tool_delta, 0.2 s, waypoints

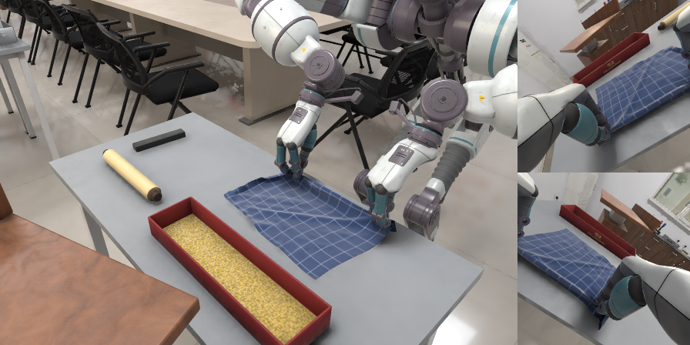R 83 544 839, 0 100 0, -72 0 -69, 0, tips 20 46 154, 28 62 154, 5 59 154. L 247 538 656, 0 100 0, 76 0 65, 0, tips 19 -49 154, 29 -63 155, 5 -60 154. Base. Camera 1363, -1 55 84, 100 2 0

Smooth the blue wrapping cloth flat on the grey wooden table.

R499500502500500499500t505533487i501480491m501492496 L501503502t506468487i499521490m501508496 B500500500
